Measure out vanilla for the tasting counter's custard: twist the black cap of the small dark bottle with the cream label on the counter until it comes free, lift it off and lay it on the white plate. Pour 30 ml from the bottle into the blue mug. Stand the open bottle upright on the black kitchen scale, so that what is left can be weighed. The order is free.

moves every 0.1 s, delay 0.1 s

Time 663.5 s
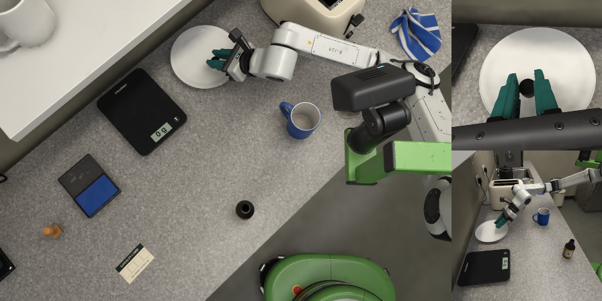C577 R489757373429560537546501589023e613731343

hold
hold
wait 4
R499505500
R497511501
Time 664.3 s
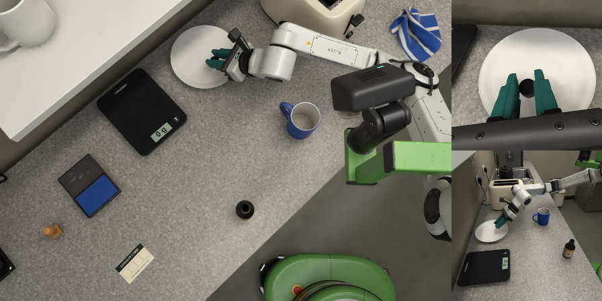C577 R489758374429560537547500588023e612731343

R496514502
R496513502
R497511501
R498508501500500500516
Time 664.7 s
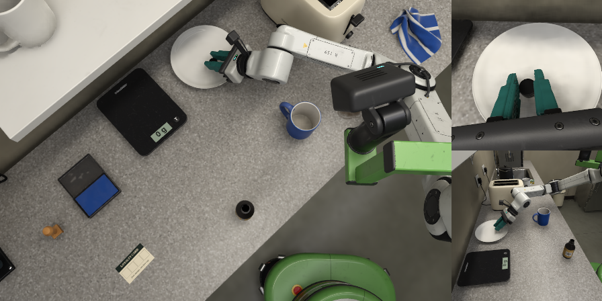C577 R487763375429560537547501588023e611733342

R499504501
hold
hold
hold
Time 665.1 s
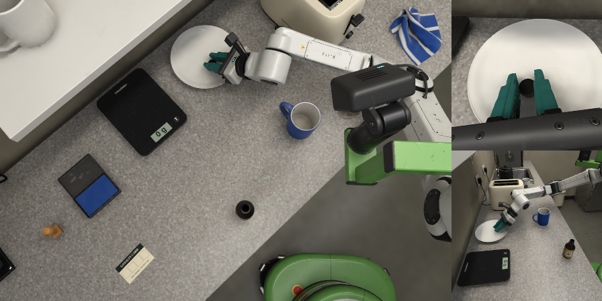C577 R487765375429560537547501588026e610734341

hold
hold
hold
R500498500e500495502
R500491500e500488502
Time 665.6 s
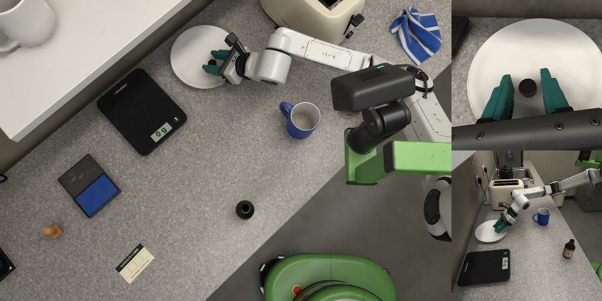C577 R487765375429560537547501588039e610734341

R500482500e500481501
R500475500e500477501
R500472500e500476501
R500474499e499477501
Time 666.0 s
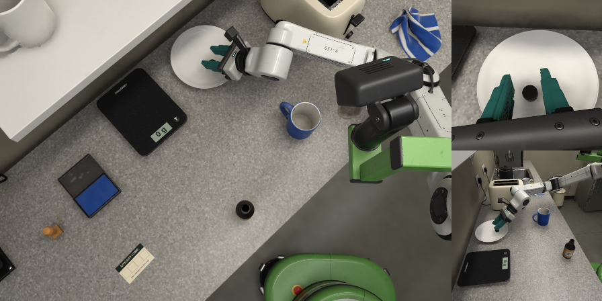C577 R487757375429560537547500588039e611727342

R500478499e499478500
R500482499e500480499
R500488500e500484498
hold
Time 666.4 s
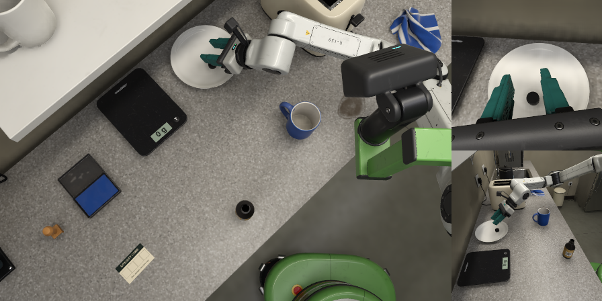C577 R487748375429560537547501588039e611717342

hold
hold
hold
hold
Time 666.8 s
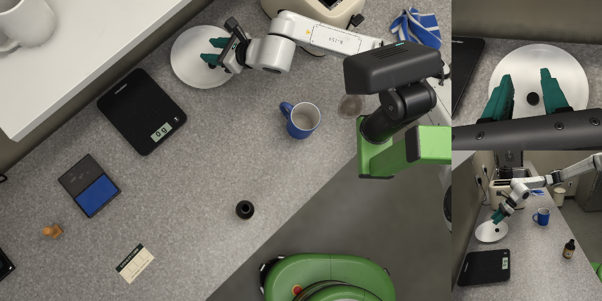C577 R487748375429560537547501588039e611715342

R504495485500496500503
R507491468500491500507
R510487453500486500500
R512486445500484499512
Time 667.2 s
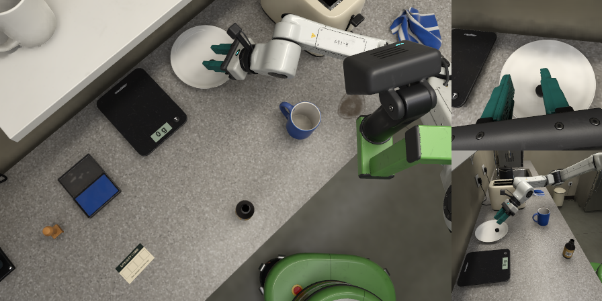C577 R489745366426560531540500592039e614716341

R514484441500482500500
R514484438500481500508e519491503
R514486437500481500500e516490504
R514487436500481500504
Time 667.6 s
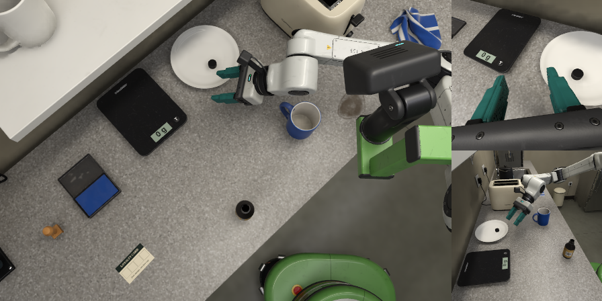C577 R494739342421560512515500599056e622714341

R515489436499481500500
R516491436499480500505
R516493436500480500500
R516495435500481500505
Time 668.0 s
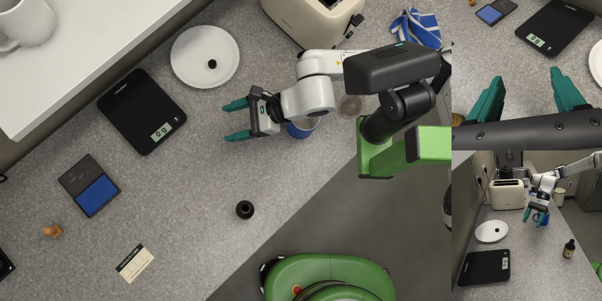C577 R501735316420560491488500599065e626711342

R516497435499481499500
R517499436499480499504
R517500438500481500500
R516500441500482500503
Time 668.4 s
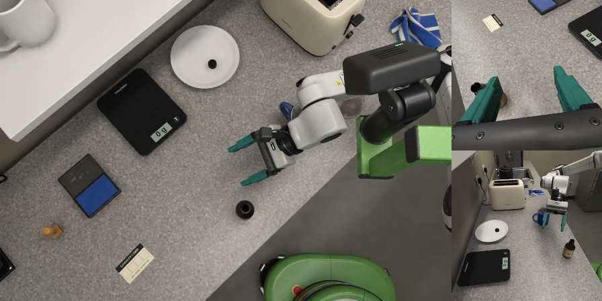C577 R508734289426560469461500592074e625710343

R513499449500485500500
R511499461500488500500
R506500479499493500500
R502500492
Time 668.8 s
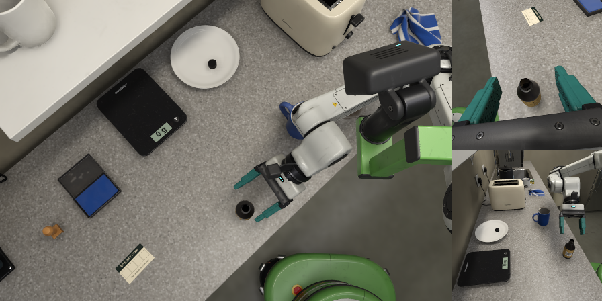C577 R513734270434560456444499583077e618711343

hold
R500499500
hold
R499506500500500500503
R497516498
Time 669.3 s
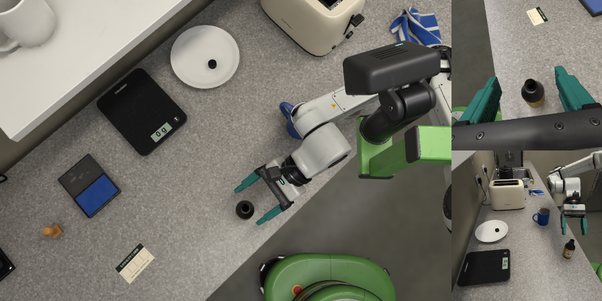C577 R513734269434560455443500582077e618711344

R494527496500500500496
R492535494
R492538494500500500491e496513492
R493534495e496511493
